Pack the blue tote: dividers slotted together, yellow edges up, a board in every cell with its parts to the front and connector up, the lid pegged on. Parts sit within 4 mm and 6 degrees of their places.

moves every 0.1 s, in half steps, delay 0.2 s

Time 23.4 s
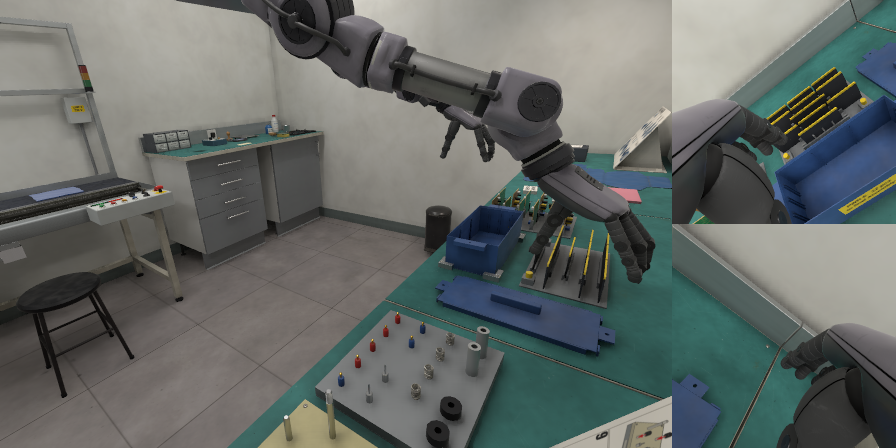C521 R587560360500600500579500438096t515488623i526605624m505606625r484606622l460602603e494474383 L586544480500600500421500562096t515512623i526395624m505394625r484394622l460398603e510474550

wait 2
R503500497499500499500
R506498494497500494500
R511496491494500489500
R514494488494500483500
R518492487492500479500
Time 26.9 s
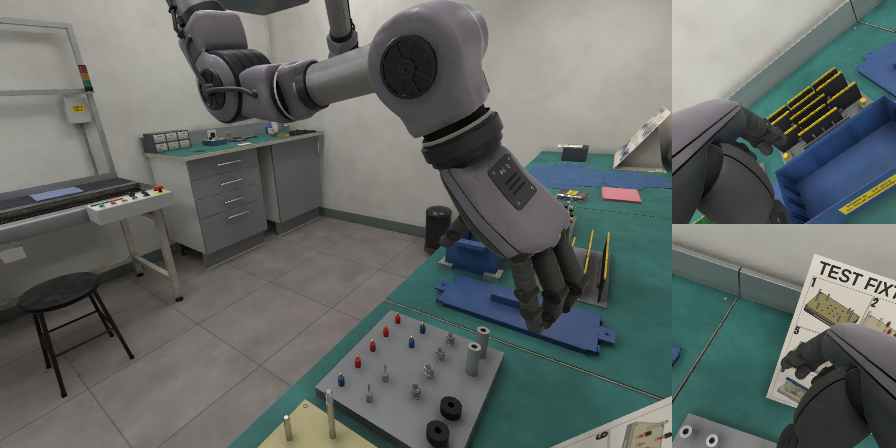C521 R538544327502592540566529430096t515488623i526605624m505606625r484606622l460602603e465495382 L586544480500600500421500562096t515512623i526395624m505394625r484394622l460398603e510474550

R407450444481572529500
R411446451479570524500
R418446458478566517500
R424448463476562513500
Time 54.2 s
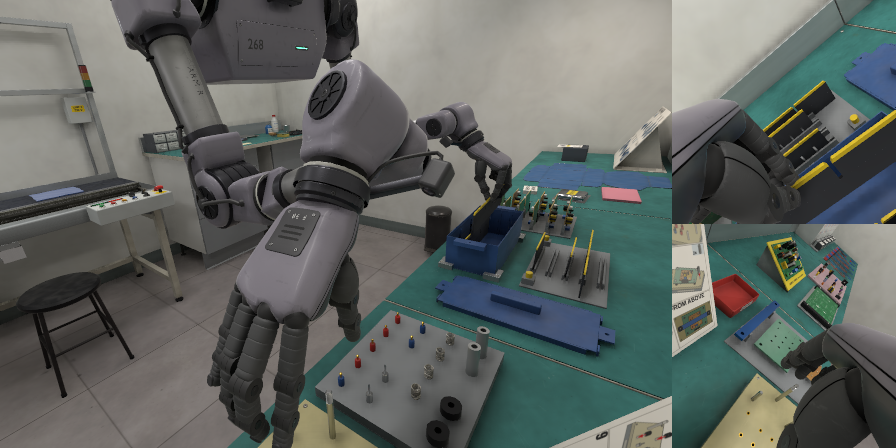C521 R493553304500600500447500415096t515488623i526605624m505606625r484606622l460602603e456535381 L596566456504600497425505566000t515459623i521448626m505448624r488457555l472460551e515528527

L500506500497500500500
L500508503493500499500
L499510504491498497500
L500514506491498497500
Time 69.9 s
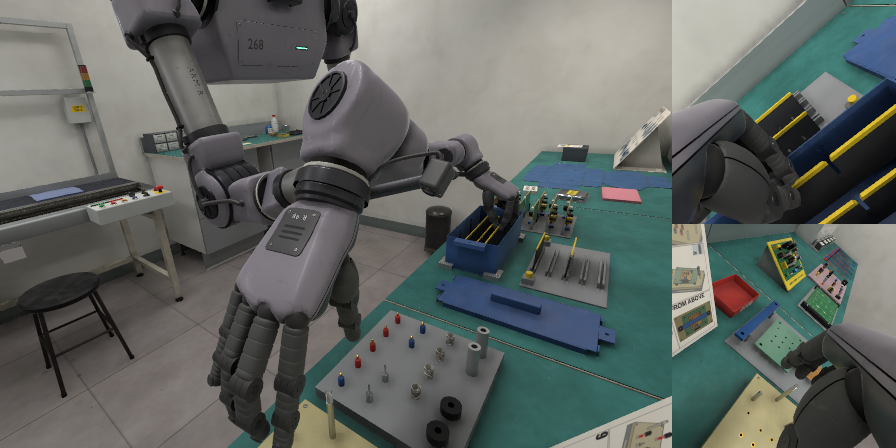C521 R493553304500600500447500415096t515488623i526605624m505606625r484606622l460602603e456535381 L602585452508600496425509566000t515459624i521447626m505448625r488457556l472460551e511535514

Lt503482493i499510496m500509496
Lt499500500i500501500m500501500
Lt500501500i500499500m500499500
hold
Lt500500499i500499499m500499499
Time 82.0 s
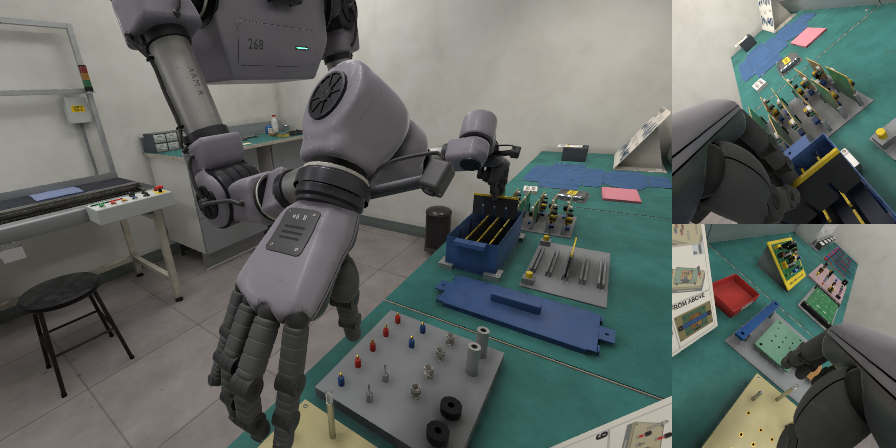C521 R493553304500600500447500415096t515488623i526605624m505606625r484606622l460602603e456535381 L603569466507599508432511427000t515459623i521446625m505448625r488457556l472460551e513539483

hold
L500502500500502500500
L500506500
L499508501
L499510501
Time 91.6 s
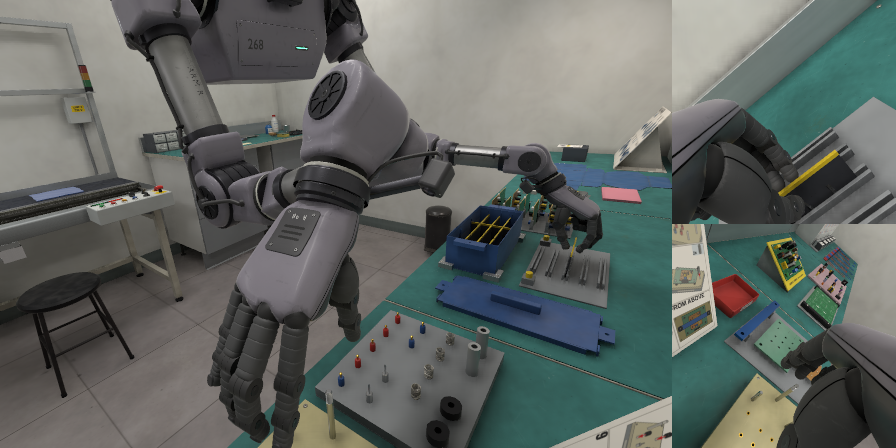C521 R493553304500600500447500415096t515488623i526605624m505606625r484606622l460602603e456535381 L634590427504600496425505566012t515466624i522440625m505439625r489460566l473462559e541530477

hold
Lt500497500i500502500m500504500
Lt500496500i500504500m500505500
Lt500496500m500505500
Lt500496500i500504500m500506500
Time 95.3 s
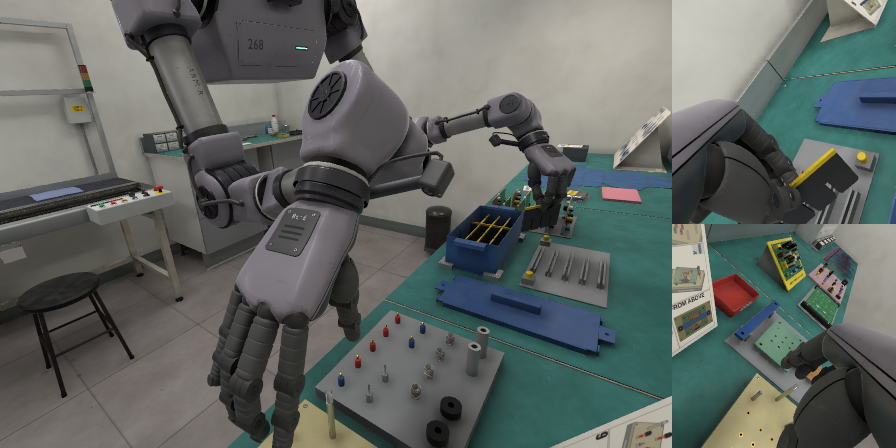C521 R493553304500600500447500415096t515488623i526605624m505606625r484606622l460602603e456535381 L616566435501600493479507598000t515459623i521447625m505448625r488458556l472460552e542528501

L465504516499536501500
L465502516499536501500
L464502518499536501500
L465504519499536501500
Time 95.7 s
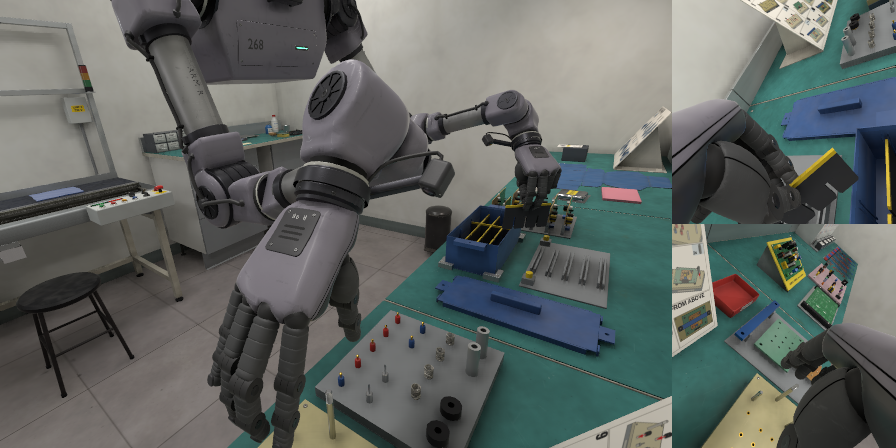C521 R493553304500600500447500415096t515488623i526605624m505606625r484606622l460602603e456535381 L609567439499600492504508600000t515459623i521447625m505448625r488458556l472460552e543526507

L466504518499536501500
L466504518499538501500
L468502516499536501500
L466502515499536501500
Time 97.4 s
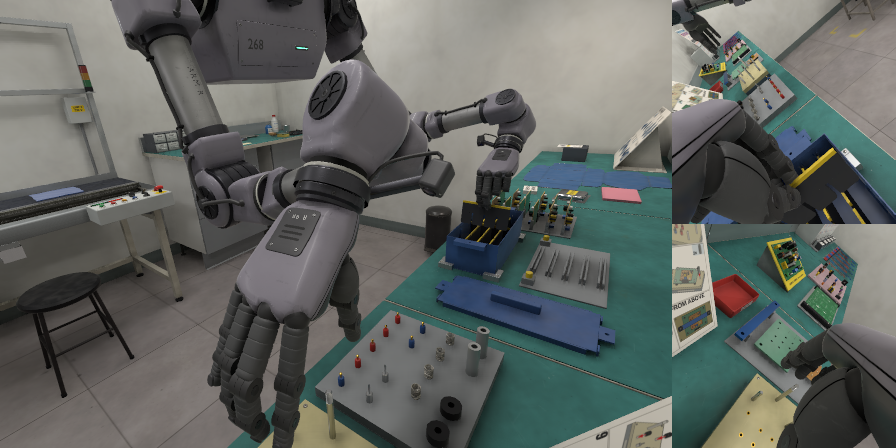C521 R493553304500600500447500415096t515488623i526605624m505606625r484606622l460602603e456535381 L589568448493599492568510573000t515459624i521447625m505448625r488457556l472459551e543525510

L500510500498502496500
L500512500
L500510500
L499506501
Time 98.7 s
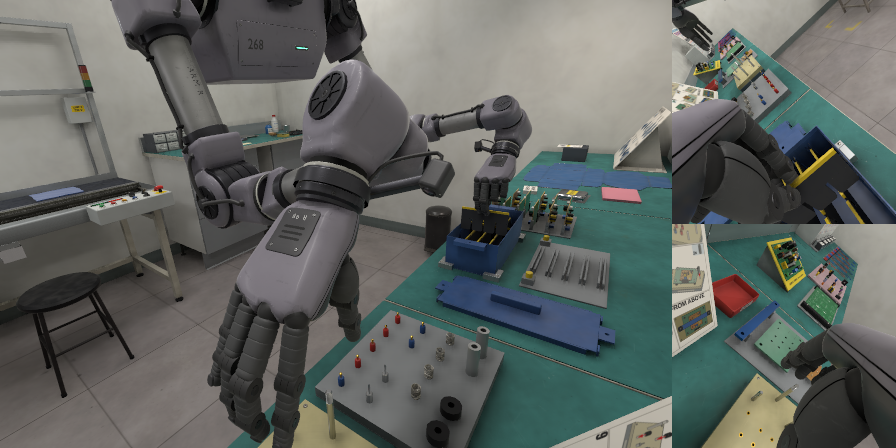C521 R493553304500600500447500415096t515488623i526605624m505606625r484606622l460602603e456535381 L589573449497600491569509572000t515459624i521447625m505448625r488457556l472459551e541526510

L500520500
L500520500
L501520499
L500518500
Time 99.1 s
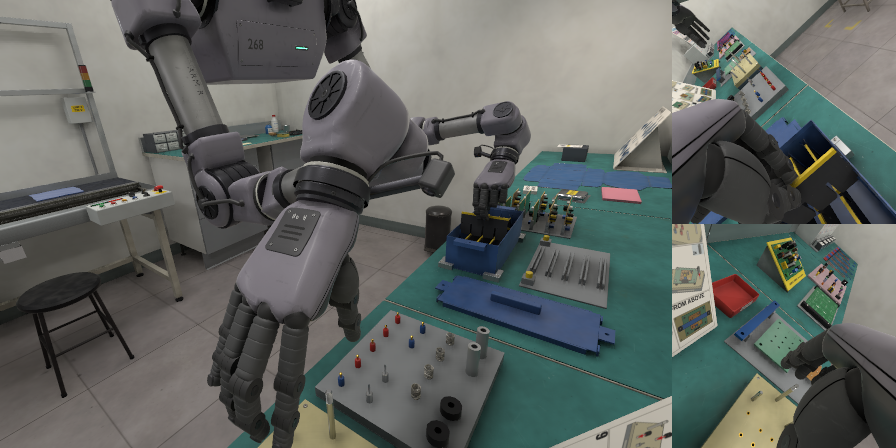C521 R493553304500600500447500415096t515488623i526605624m505606625r484606622l460602603e456535381 L589576449497600491569509572000t515459624i521447625m505448625r488457556l472459551e541527508

L500516500
L500512500
L500506500
L500502500
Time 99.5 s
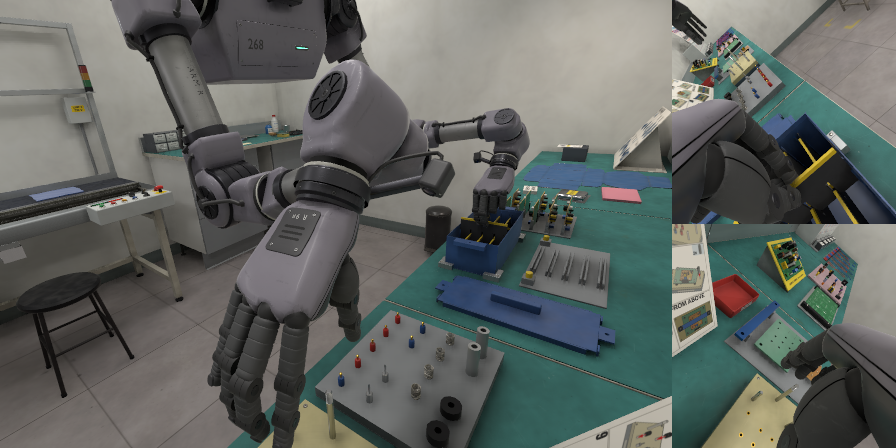C521 R493553304500600500447500415096t515488623i526605624m505606625r484606622l460602603e456535381 L589580449497600491569509572000t515459624i521447625m505448625r488457556l472459551e540528507

hold
hold
L500504500
L499506501
L499512501499500499500
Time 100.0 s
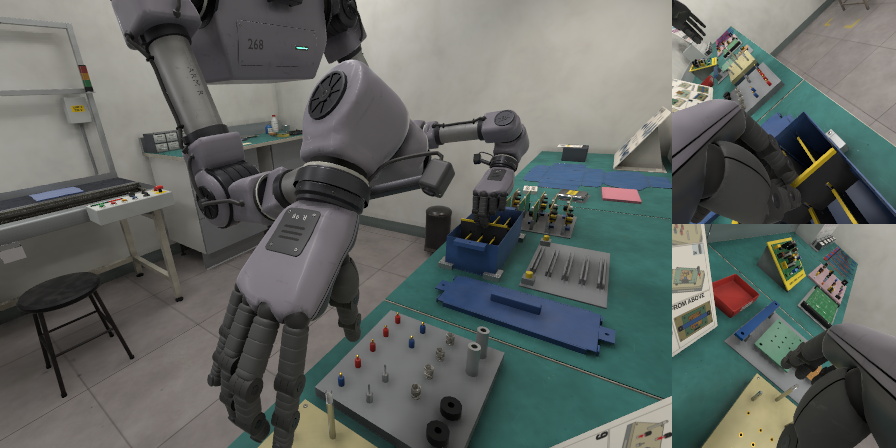C521 R493553304500600500447500415096t515488623i526605624m505606625r484606622l460602603e456535381 L589581449497600491569509572000t515459624i521447625m505448625r488457556l472459551e540528506

L499514501
L499518501
L499518501
L499518501
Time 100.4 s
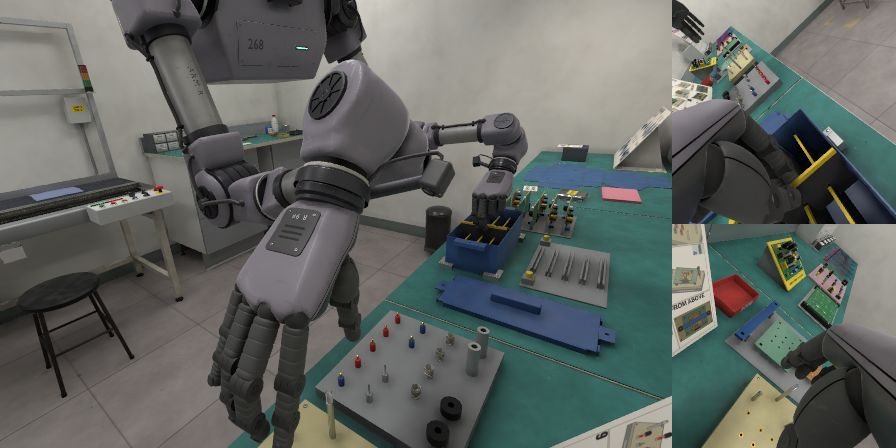C521 R493553304500600500447500415096t515488623i526605624m505606625r484606622l460602603e456535381 L589583449497600491569509572000t515459624i521447625m505448625r488457556l472459551e539528506

L499514501
L499510501
L499508501
hold
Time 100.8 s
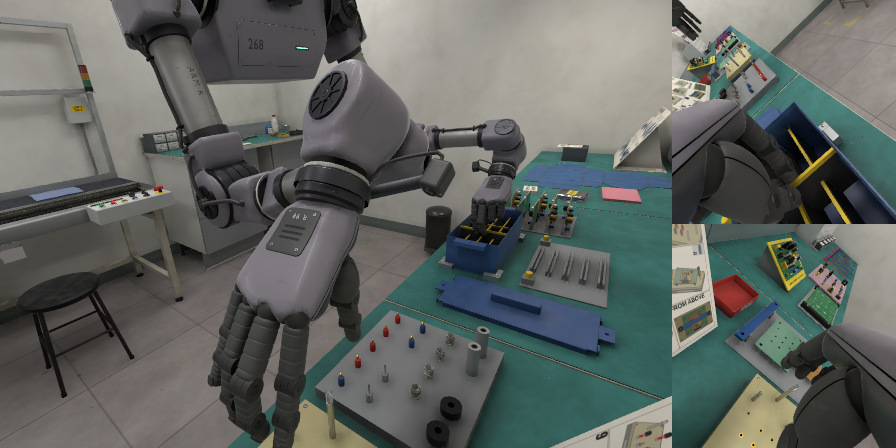C521 R493553304500600500447500415096t515488623i526605624m505606625r484606622l460602603e456535381 L589586449497600490569509572000t515459624i521447625m505448625r488457556l472459551e539529504

L499502501499500499500
hold
hold
Lt504475489i499514494m500512494
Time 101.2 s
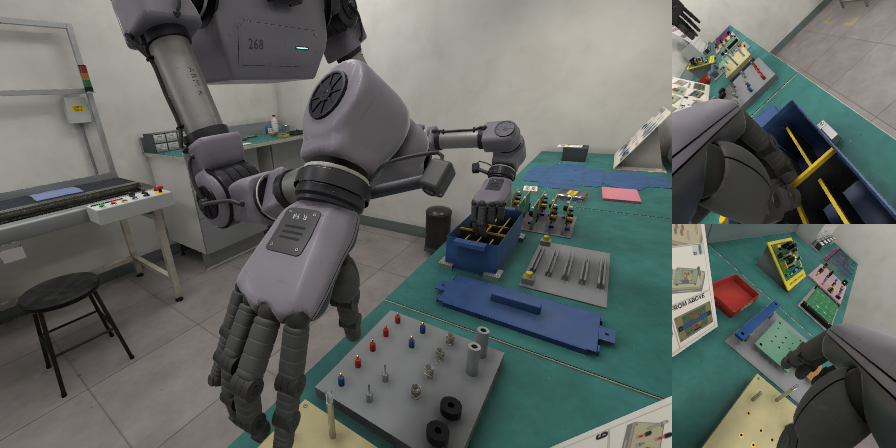C521 R493553304500600500447500415096t515488623i526605624m505606625r484606622l460602603e456535381 L589587449498599490569509572000t515459624i521447625m505448625r488457556l472459551e539529504

Lt501491497i500505498m500504498
Lt500501500i500499500m500499500
hold
Lt500501500
Lt500501500i500500499m500500499
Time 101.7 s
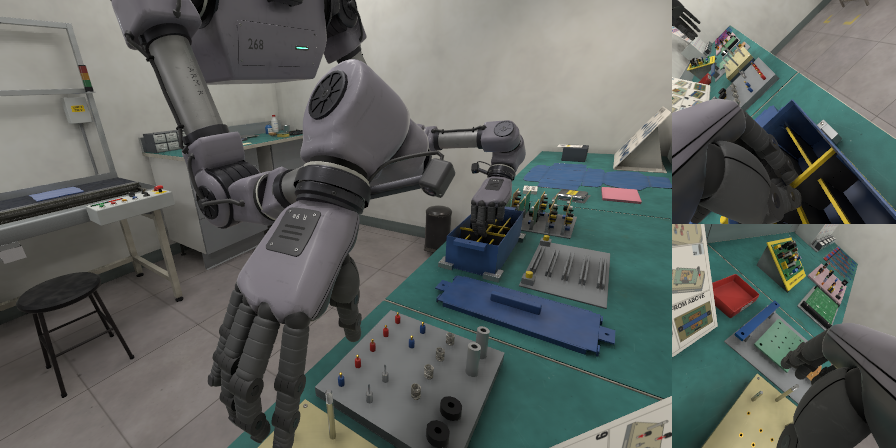C521 R493553304500600500447500415096t515488623i526605624m505606625r484606622l460602603e456535381 L589587449498599490569509572000t515460624i521446625m505447626r488457556l472459551e538529505

Lt500503500i500498500m500498500
Lt500504500i500497500m500497500
Lm500498500
Li500499500
Lt501503501i500501500
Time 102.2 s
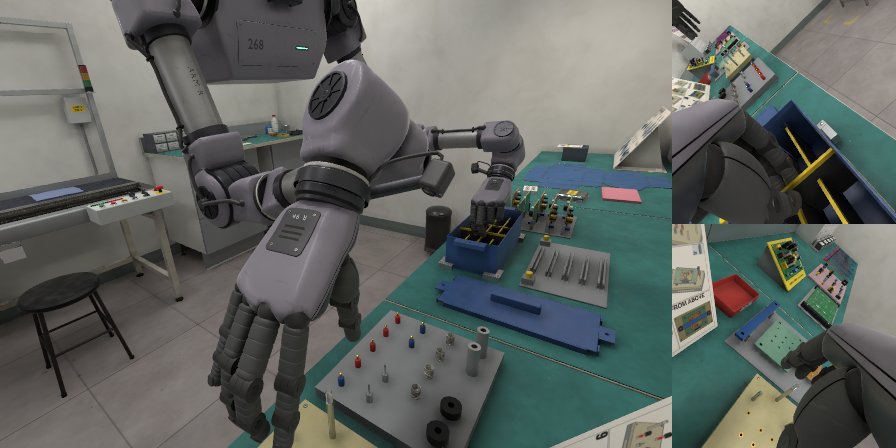C521 R493553304500600500447500415096t515488623i526605624m505606625r484606622l460602603e456535381 L588587449498599490569509572004t515462623i521442625m505444626r488457556l472459551e538529505

hold
Lt500503501
Li500501500
Lt500504501
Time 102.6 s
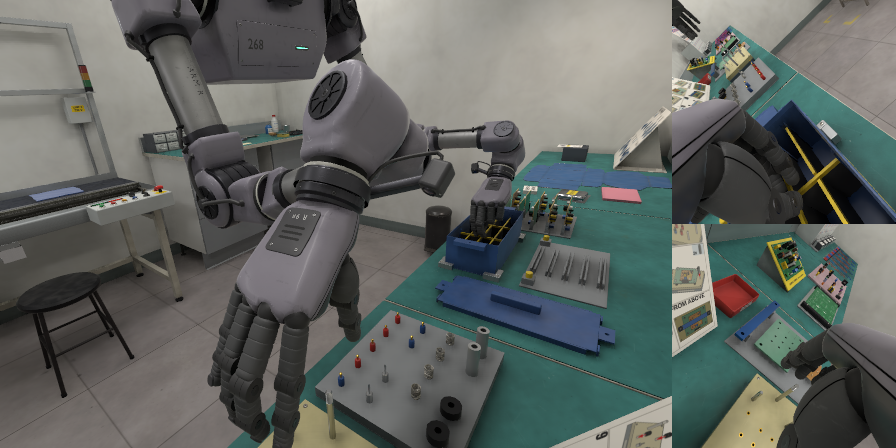C521 R493553304500600500447500415096t515488623i526605624m505606625r484606622l460602603e456535381 L588587449498599490569509572005t516463623i521443625m505444625r488457556l472459551e538529505

L501500501
R500492500e500492500 L501494501e501492499
R500480500e500478500 L500480500e501478499
R500464500e500462500 L501464499t499500500m500499500r500501502l500501502e500464497
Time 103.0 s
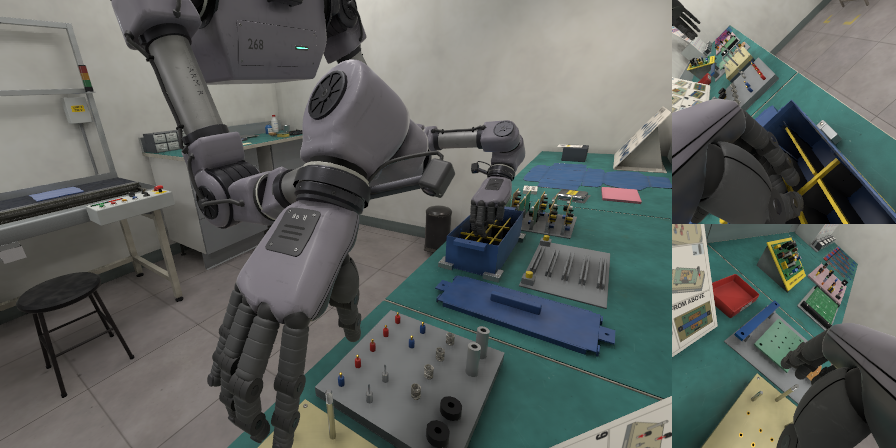C521 R493553304500600500447500415096t515488623i526605624m505606625r484606622l460602603e456535381 L588587449498599490569509572006t516464624i521444625m505444625r488457556l472459551e538529505

R500452500e501454499 L501450499t499498500i500499500m500498500r500502506l501502505e500454500
R500442500e504452496 L500442500r500503507l501503505e502452504
R500446500e503454497 L500448500t500499500i500498500r500502507l500502506e500454503
R500450500e501454499 L500452500e501454501
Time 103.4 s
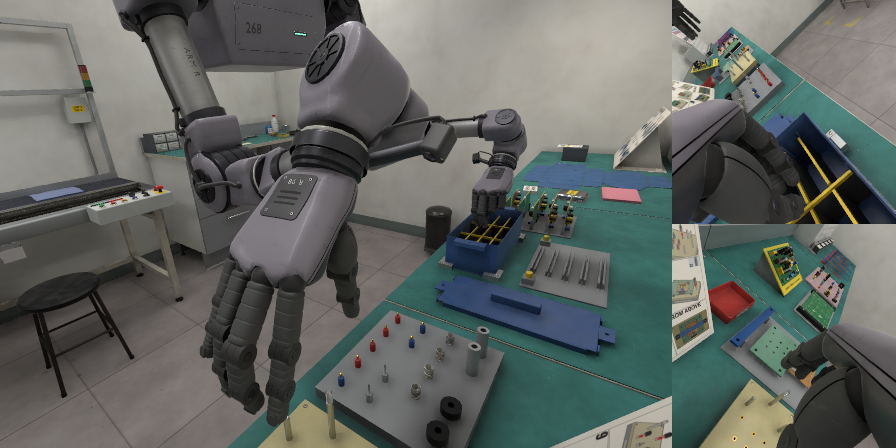C521 R493545304500600500447500415096t515488623i526605624m505606625r484606622l460602603e456529381 L589578449498599490569509572008t515465624i521443625m505442625r488459559l473461554e539523505

R500456500e500454500 L499456499r500500503l500500503e500456497
R500456500e500454500 L500454500e500456500
R500458500e500456500 L500456500e500456500
R500458500e500456500 L500458500e501456499
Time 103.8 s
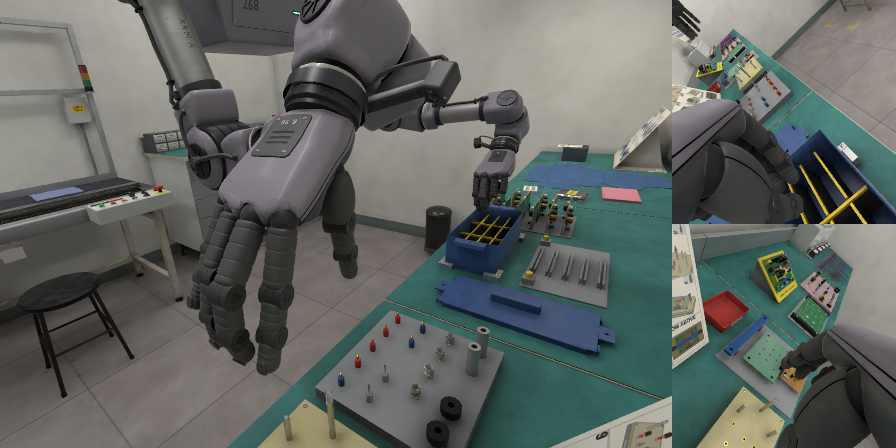C521 R493534304500600500447500415096t515488623i526605624m505606625r484606622l460602603e456519381 L589568449498599490569509572008t515465624i521442625m505442625r489460565l473462559e539513505

R500458500e500456500 L500458500e501458499
R500460500e500456500 L500460500e500456497
R500472500e497460503 L500472500e498462493
R500488500
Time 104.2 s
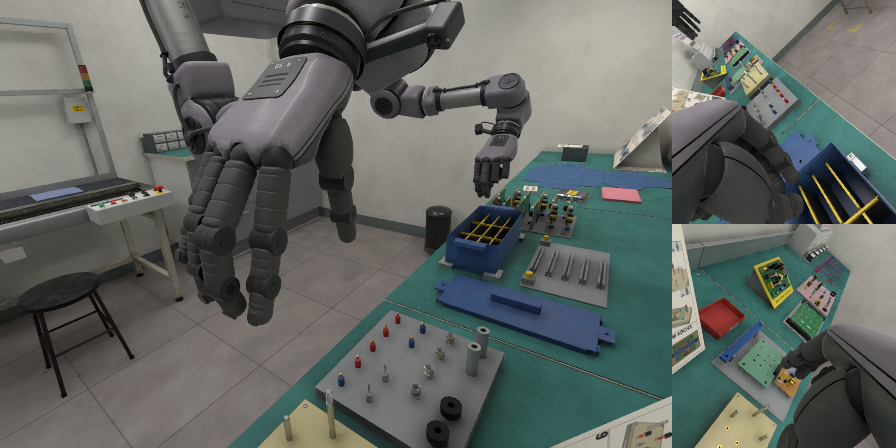C521 R493525304500600500447500415096t515488623i526605624m505606625r484606622l460602603e456510381 L589559449498599490569509572008t515465624i521442625m505442625r489460566l473462559e539504505

hold
hold
hold
hold
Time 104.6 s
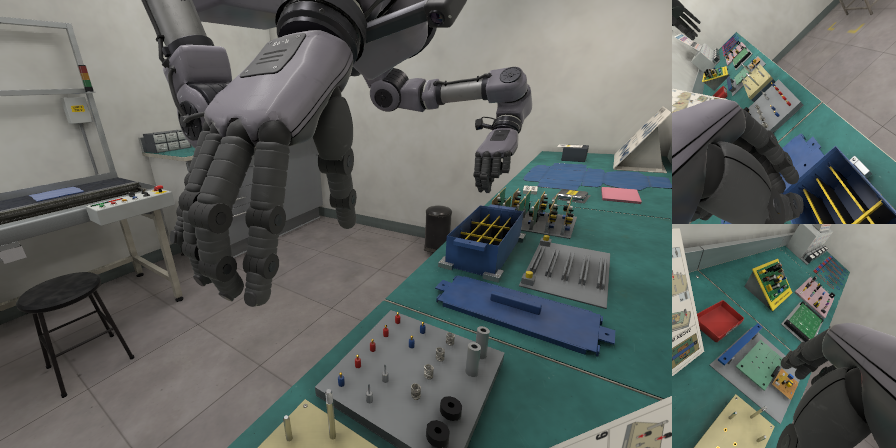C521 R493523304500600500447500415096t515488623i526605624m505606625r484606622l460602603e456505381 L588557449498599490569509572008t515465624i521442625m505442625r489460566l473462559e538499504

B500501500
B500508500
B499522500
B498537500
B497550500
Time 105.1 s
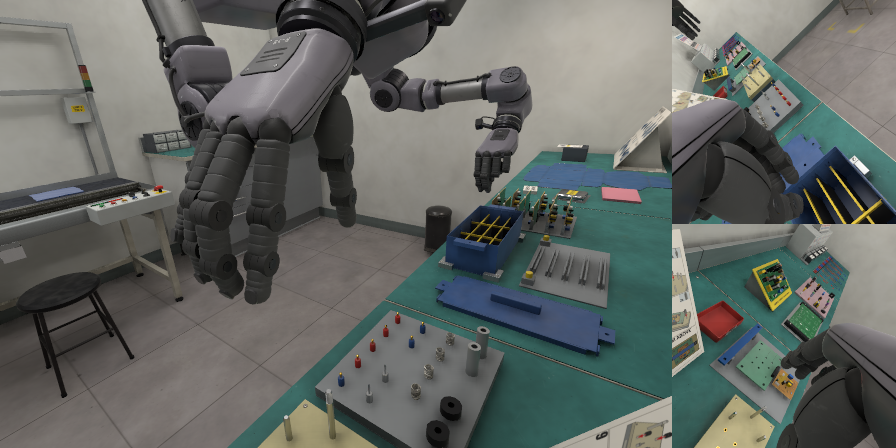C521 R493523304500600500447500415096t515488623i526605624m505606625r484606622l460602603e456505382 L589557449498599490569509572008t515465624i521442625m505442625r489460566l473462559e539499505

B496558499
B496562499
B497560500
B497552500
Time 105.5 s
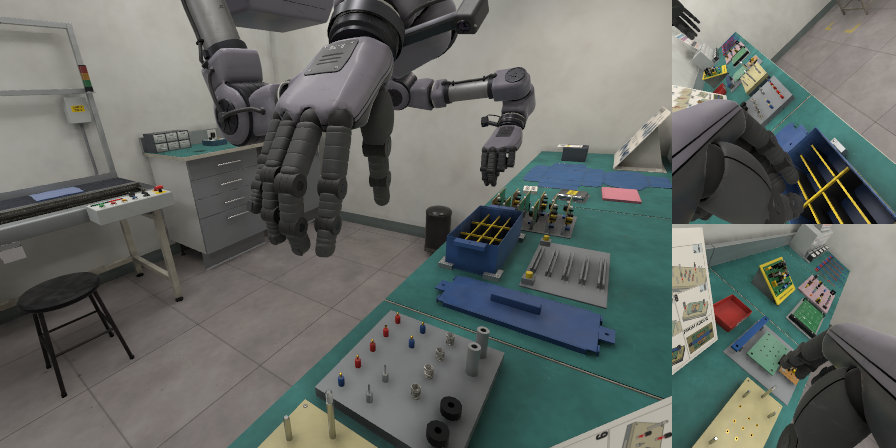C521 R504523319500600500447500415096t515488623i526605624m505606625r484606622l460602603e467505397 L599557465498599490569509572008t515465624i521442625m505442625r489460566l473462559e549499520

B498541500
B499526500
hold
B500501504
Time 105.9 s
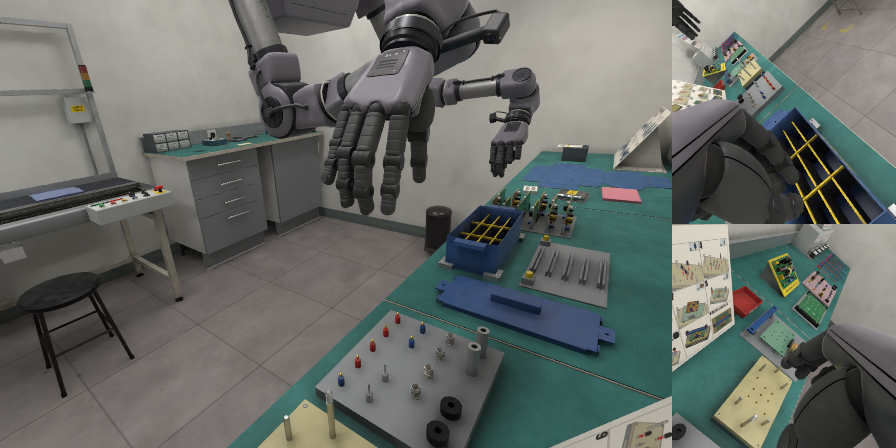C521 R517523338500600500447500415096t515488623i526605624m505606625r484606622l460602603e479505415 L613557483498599490569509572008t515465624i521442625m505442625r489460566l473462559e562499538

B500498510
B500499518
B500500526
B500501533
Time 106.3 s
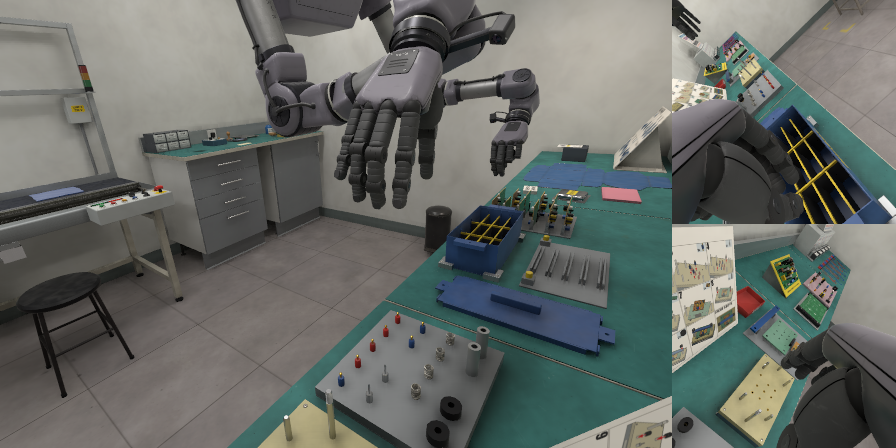C521 R520523340500600500448500415096t515488623i526605624m505606625r484606622l460602603e482505417 L613557486498599490568509572008t515465624i521442625m505442625r489460566l473462559e563499541

B500501539
B500500546
B500500553
B500500558
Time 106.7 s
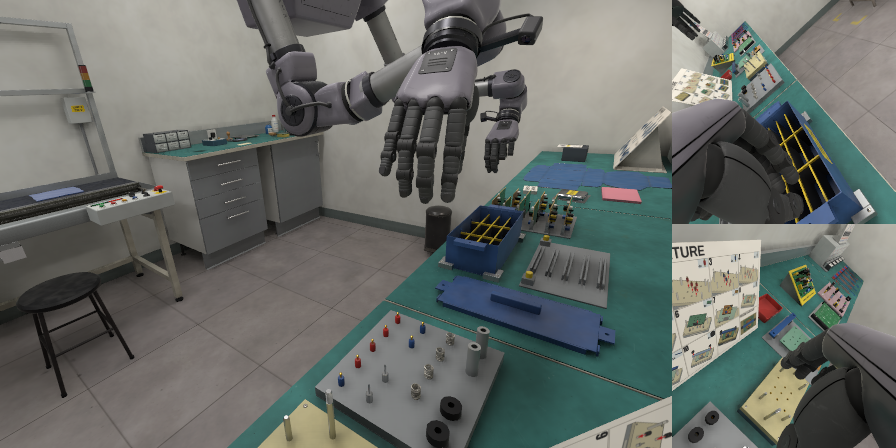C521 R533523344500600500456500410096t515488623i526605624m505606625r484606622l460602603e488505418 L613557498499599490562509578008t515465624i521442625m505442625r489460566l473462559e558499548

B500501564
B500500569
B500500573
B500500577
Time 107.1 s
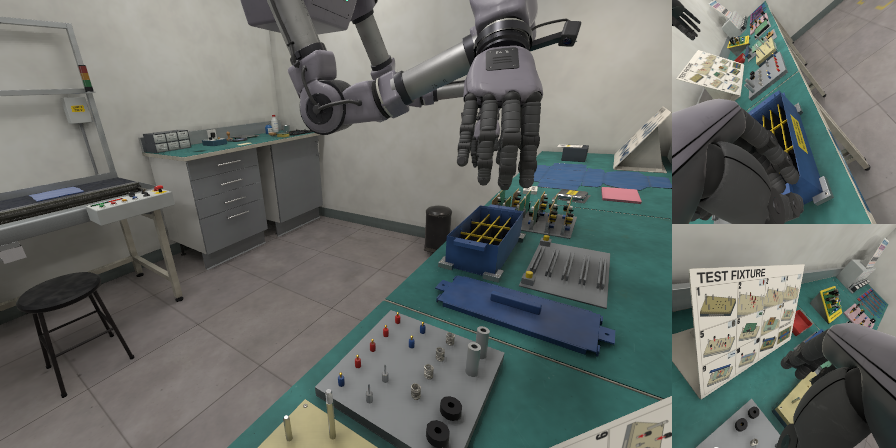C521 R555523354500600500471500404096t515488623i526605624m505606625r484606622l460602603e499505419 L609557519501599490548509587008t515465624i521442625m505442625r489460566l473462559e546499560

B500500581
B500500583
B500500585
B500500589
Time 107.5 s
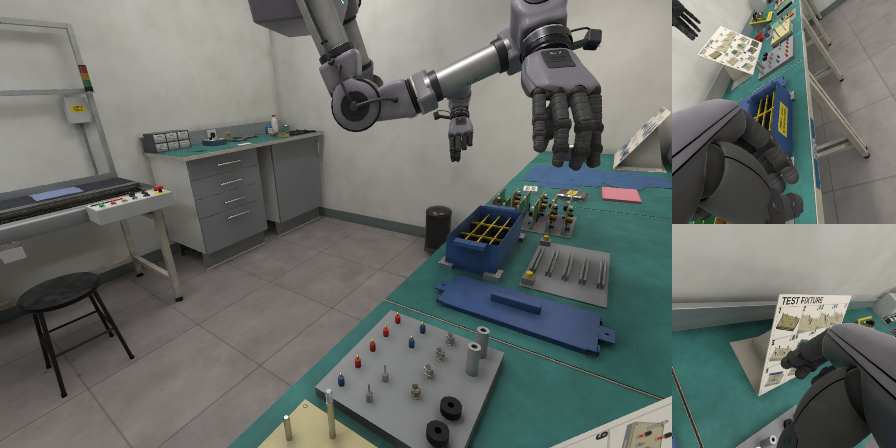C521 R582523373500600500493500400096t515488623i526605624m505606625r484606622l460602603e513505424 L599557546503599490528509596008t515465624i521442625m505442625r489460566l473462559e528499572

B500500589
B500500589
B500500589
B500500589
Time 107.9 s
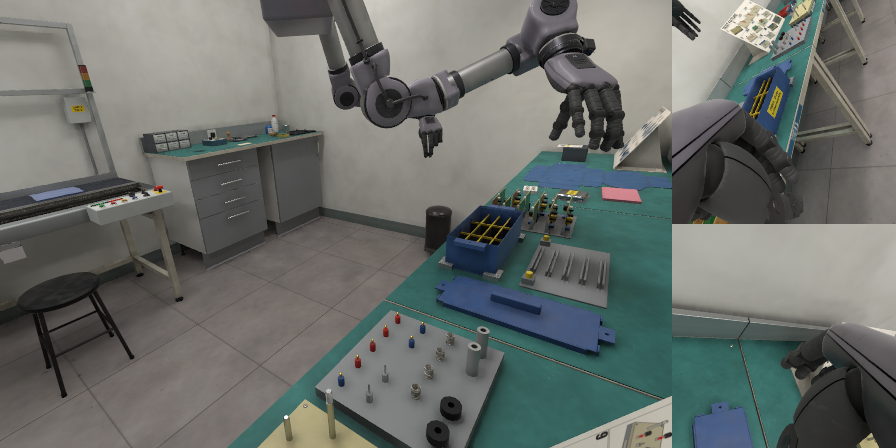C521 R606523400500600500518500402096t515488623i526605624m505606625r484606622l460602603e527505433 L580557572505599491503509600008t515465624i521442625m505442625r489460566l473462559e506499580

B500500588
B500500586
B500500584
B500500579
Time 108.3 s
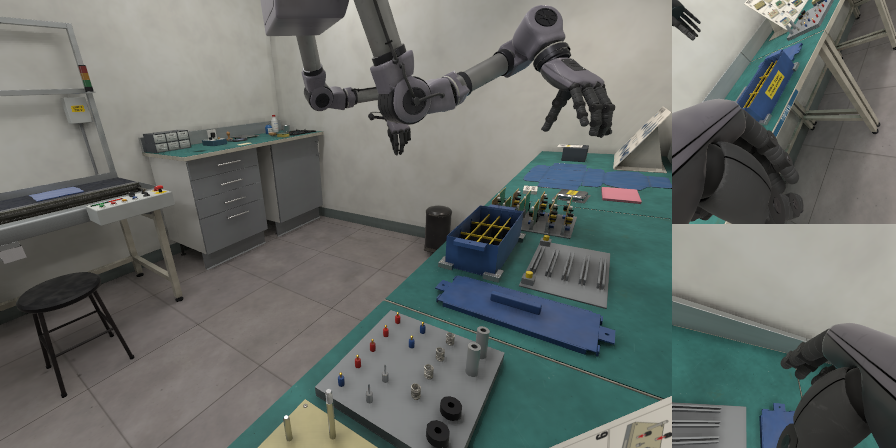C521 R623523434500600500542500409096t515488623i526605624m505606625r484606622l460602603e538505445 L555557593507599493478509597008t515465624i521442625m505442625r489460566l473462559e481499582

B500500574
B500500570
B500500565
B500500561
